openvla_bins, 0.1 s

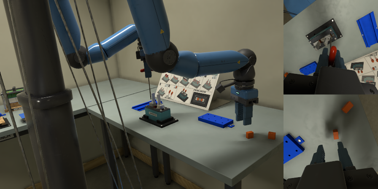R 377 93 894, 10 96 27, 23 24 -94, 34. L 31 -94 1134, 11 96 27, 8 -28 96, 16. Base. Camera 1238, -10 -96 -27

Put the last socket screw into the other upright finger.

132 131 126 128 128 128 92 129 129 127 128 128 128 24 128 128 128
